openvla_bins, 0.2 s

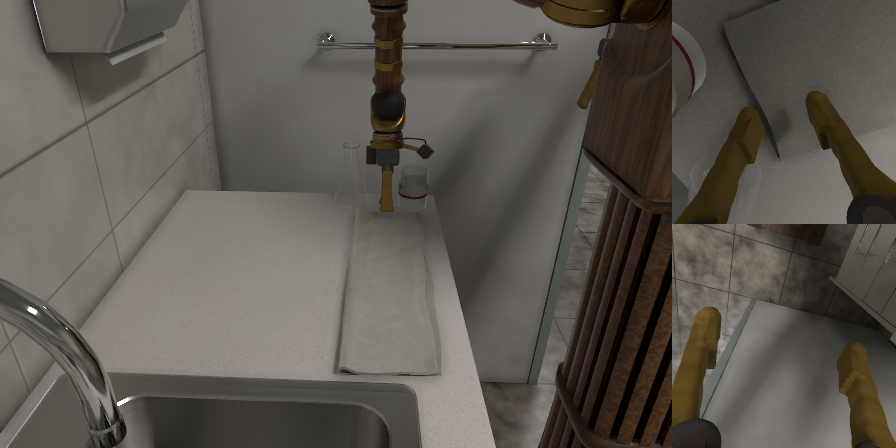R 564 -248 1051, 1 88 47, -100 -2 6, 100. L 111 -49 1129, 2 95 32, -6 32 -95, 39. Camera 538, -1 -88 -47

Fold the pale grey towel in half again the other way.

128 128 128 128 128 128 255 127 122 130 127 128 128 99
